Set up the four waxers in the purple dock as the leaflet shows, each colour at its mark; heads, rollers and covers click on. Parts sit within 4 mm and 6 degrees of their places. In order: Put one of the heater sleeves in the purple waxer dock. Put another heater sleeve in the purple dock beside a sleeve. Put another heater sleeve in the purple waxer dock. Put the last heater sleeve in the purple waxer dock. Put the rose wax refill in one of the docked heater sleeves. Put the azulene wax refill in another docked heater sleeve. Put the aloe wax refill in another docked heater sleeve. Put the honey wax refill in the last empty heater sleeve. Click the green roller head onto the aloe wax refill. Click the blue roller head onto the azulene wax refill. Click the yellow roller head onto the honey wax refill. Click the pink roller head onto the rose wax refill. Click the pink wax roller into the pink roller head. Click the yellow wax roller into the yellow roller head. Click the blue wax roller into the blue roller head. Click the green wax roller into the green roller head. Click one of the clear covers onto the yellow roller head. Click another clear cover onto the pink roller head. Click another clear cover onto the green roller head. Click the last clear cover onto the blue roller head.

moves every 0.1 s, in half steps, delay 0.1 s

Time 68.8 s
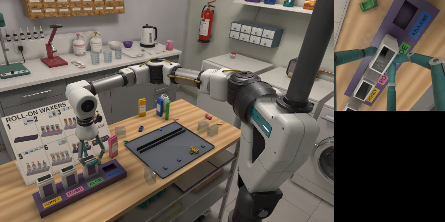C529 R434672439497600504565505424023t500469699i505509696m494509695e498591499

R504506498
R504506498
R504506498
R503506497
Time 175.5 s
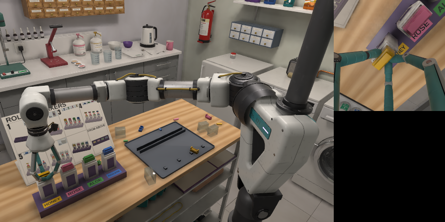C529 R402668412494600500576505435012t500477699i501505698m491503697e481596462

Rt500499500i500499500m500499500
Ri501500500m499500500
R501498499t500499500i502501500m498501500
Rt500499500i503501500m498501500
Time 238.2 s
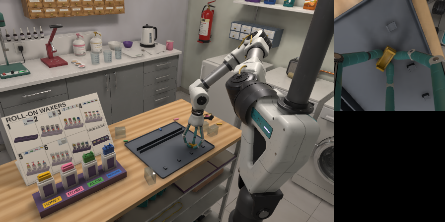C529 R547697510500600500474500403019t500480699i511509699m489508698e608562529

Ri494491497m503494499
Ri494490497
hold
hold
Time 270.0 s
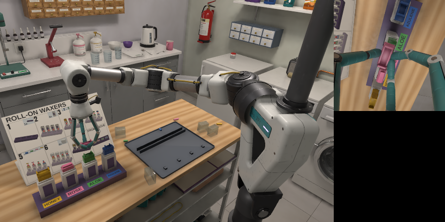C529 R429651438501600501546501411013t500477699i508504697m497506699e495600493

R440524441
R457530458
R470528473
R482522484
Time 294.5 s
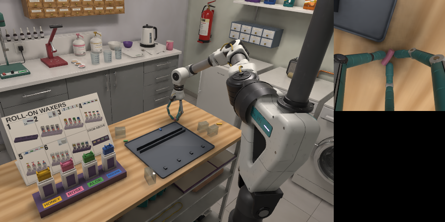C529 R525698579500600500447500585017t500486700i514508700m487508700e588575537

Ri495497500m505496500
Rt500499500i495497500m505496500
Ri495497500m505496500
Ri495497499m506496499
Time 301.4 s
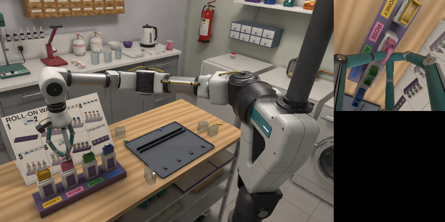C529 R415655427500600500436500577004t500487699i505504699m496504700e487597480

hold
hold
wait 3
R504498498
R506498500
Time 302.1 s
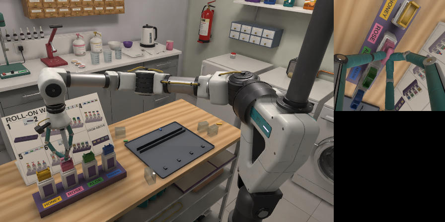C529 R415656427499600500436499577004t500487699i505504699m496504700e487597479

hold
hold
hold
R504498496500498500500
R504500496
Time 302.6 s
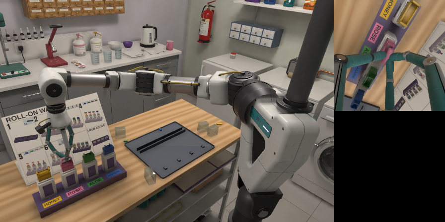C529 R415656427499600500436499577004t500487699i505504699m496504700e487597480

R504502496
R506504497500498500500
R506502497
hold
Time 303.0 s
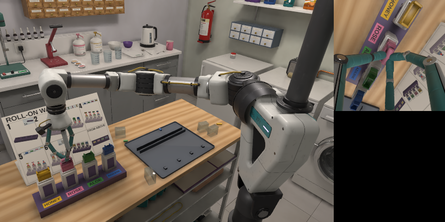C529 R415657427499600500435500576004t500487699i505504699m496504700e487597480

R503498497
R503500497
hold
hold
hold
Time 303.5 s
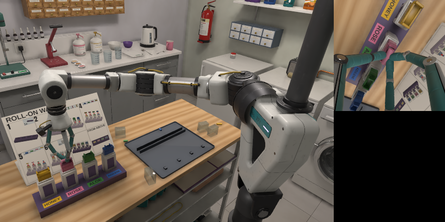C529 R415657427499600500435500576004t500487699i505504699m496504700e487598480

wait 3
R501496499
hold
R501498496
R503500497
R503502497
hold
R503500497
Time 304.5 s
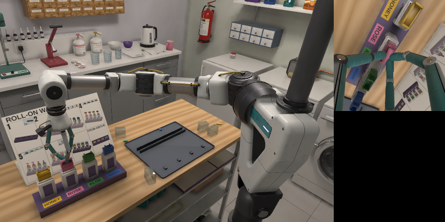C529 R415658426499600500435500576004t500487699i505504699m496504700e487598479

R503500497
R504502498
hold
R503500500499500501500
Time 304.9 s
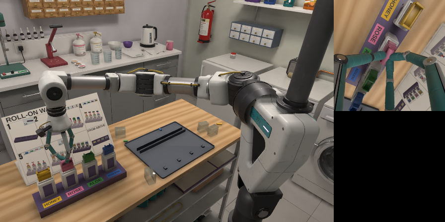C529 R415658426499600500435500576004t500487699i505504699m496504700e487598479

R501500499
hold
R503500497
R503502497
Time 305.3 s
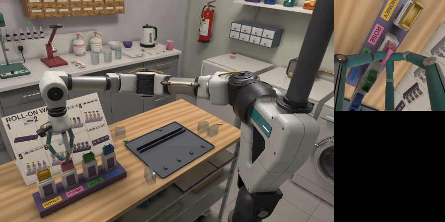C529 R415659426499600499435500576004t500487699i505504699m496504700e487598480

hold
R504502498
hold
R504502498
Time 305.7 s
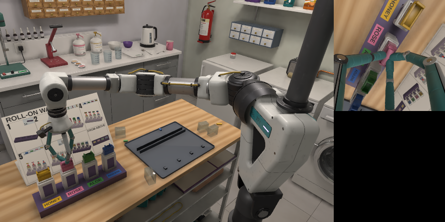C529 R415660426499600499435500576004t500487699i505504699m496504700e487599480

hold
R503502497
hold
R501498499
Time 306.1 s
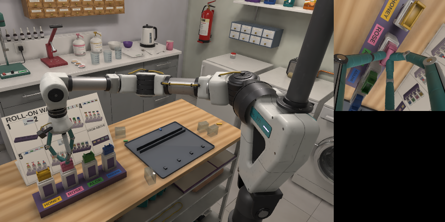C529 R415660426499600499435500576004t500487699i505504699m496504699e488599480

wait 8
R503500497
R503502497
hold
R504504498
hold
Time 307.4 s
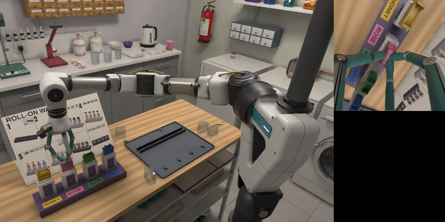C529 R415660426499600499435500576004t500487699i505504699m496503699e487599480

R501506499
hold
R501508499
hold
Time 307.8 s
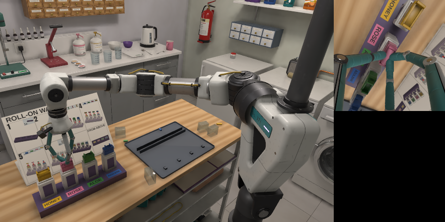C529 R415660426499600499435500576004t500487699i505503699m496503699e487599480

R503510497i489493495
hold
R503512497
hold
hold
R501498499
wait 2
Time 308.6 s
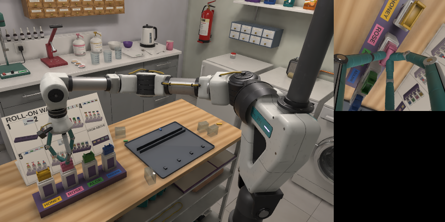C529 R415660426499600499435500576004t500487699i505504699m496503699e487599480

hold
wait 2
R503496497
R503494497
R503492497
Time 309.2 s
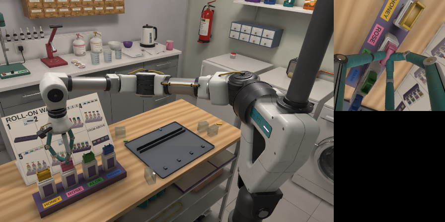C529 R415660426499600499435500576004t500487699i505504699m496503699e487599480

hold
hold
hold
hold
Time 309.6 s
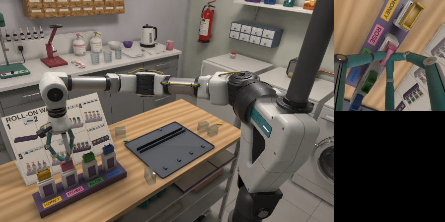C529 R415659426499600499435500576004t500487699i505504699m496503699e487599480

R503494500
R504490498
R504488498
R503488497
R501490499
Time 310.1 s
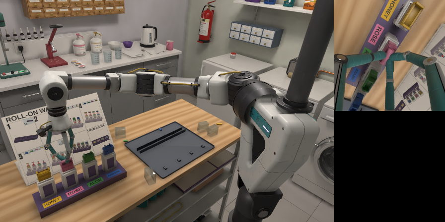C529 R415658426499600499435500576004t500487699i505504699m496503699e487598480

hold
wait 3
R503500497
R503502497
R504504498
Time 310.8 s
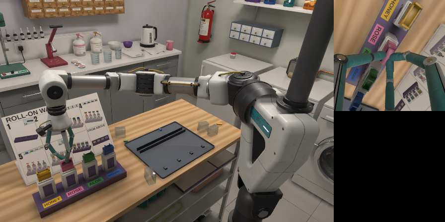C529 R415657426499600499435500576004t500487699i505504699m496503699e487598480

R504504498
R504504498
R501504499
R501502499
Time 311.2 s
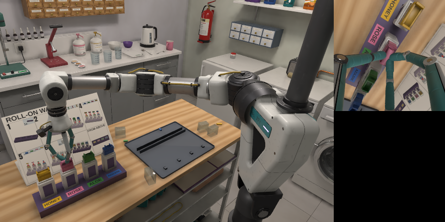C529 R415659426499600499435500576004t500487699i505504699m496503699e487598480

R503502497
R504502498
hold
R504500498
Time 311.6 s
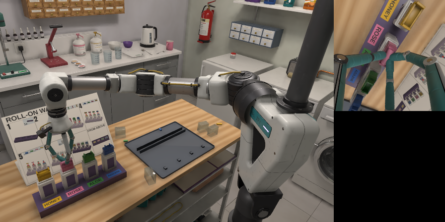C529 R415660426499600499435500576004t500487699i505504699m496503699e487599480

R504500498
R504502498
hold
R501504499
hold
R501506499
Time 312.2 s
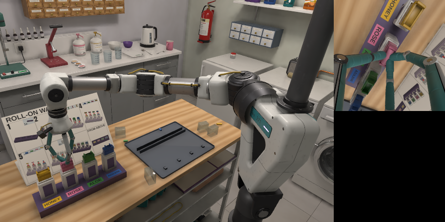C529 R415660426499600499435500576004t500487699i505504699m496503699e488599480

hold
R503508497
R503510497
hold
R503512500
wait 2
R503508497
R504506498
R504502498
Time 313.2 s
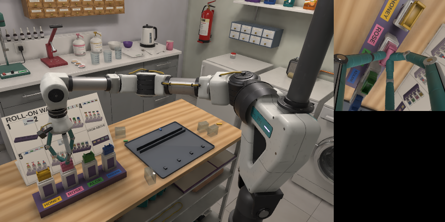C529 R415660426498600499435500576004t500487699i505504699m496503699e487599480

R503500500
R503496500
R504494498
R504492498
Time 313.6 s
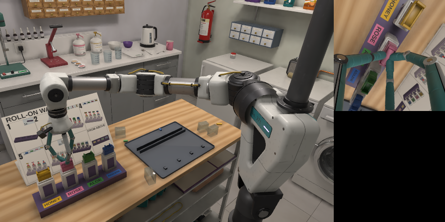C529 R415660426499600499435500576004t500487699i505504699m496504699e488599480

R504490498
hold
hold
R501496499
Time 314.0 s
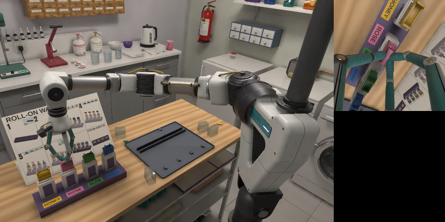C529 R416659426499600499435500576004t500487699i505504699m496504699e488598480

hold
hold
R503496497
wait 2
R503494497
R503492497
R503490497
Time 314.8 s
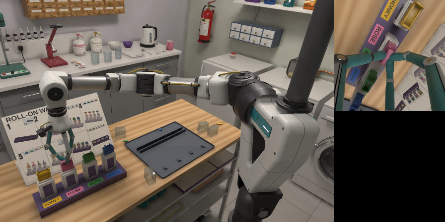C529 R415659426499600499435500576004t500487699i505504699m496504699e487598480

R504490498
hold
R503494500
R501496499
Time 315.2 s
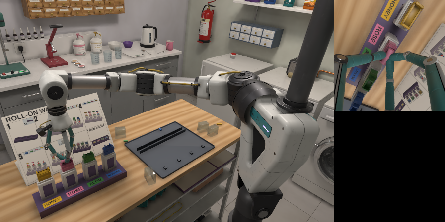C529 R415658426499600499435500576004t500487699i505504699m496504699e487598480

hold
hold
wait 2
R504500498
R504502498
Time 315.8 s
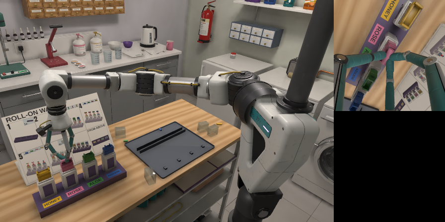C529 R415657426499600499435500576004t500487699i505504699m496504699e487598480

R504504498
R503504497
R503504497
R503504497
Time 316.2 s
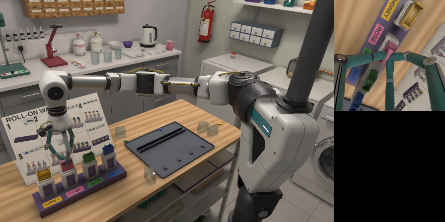C529 R415658426499600499435500576004t500487699i505504699m496504699e487598480

hold
R501502499
hold
hold
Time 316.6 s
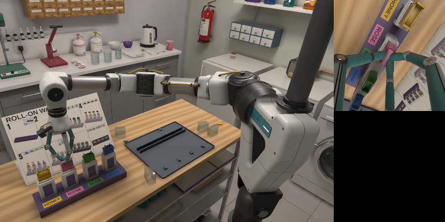C529 R415659426499600499435500576004t500487699i505504699m496504699e487598480

R504500498
hold
R504500498
hold
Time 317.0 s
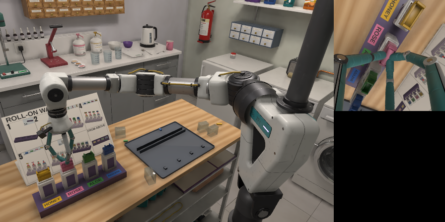C529 R415660426499600499435500576004t500487699i505504699m496504699e488599480

R503500497
R503502497
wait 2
R501504499
hold
R501506499
hold
R501498499
hold
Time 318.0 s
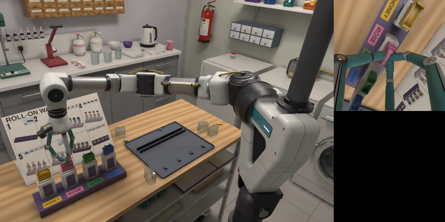C529 R415660426499600499435500576004t500487699i505504699m496503699e487599480

hold
hold
hold
hold
R504498498
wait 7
R503496497
hold
hold
hold
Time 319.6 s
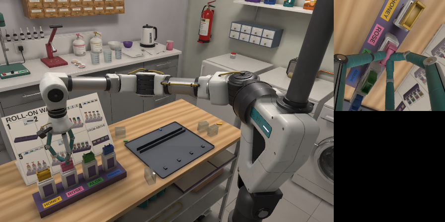C529 R415660426499600499435500576004t500487699i505504699m496504699e487599480

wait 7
R503496500
hold
hold
hold
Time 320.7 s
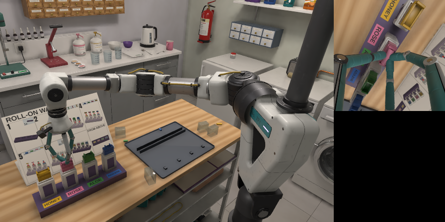C529 R415660426499600499435500576004t500487699i505504699m496504699e487598480

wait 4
R503494497
R503490497
R503488497
R504488498
R504490498
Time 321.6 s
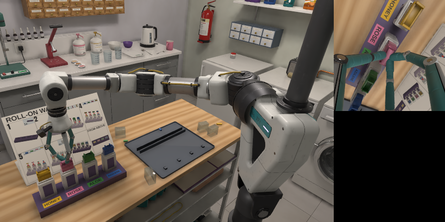C529 R415659426499600499435500576004t500487699i505504699m496504699e487598480

hold
hold
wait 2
R503500497
R503502497
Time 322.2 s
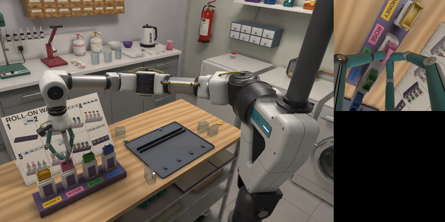C529 R415658426499600499435500576004t500487699i505504699m496504699e487598480

R503506497
R501504499
R501504499
hold
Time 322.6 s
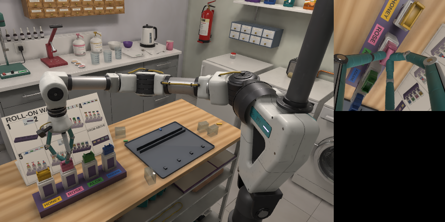C529 R415659426499600499435500576004t500487699i505504699m496504699e487598480

R504502498
hold
R504500498
R501500499
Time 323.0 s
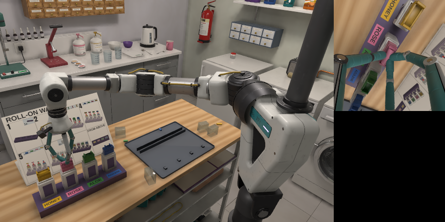C529 R415660426499600499435500576004t500487699i505504699m496504699e487598480

R501502499
hold
R503502497
R503504497
hold
R503506497
hold
R503508497
hold
R504510498
R501498499
hold
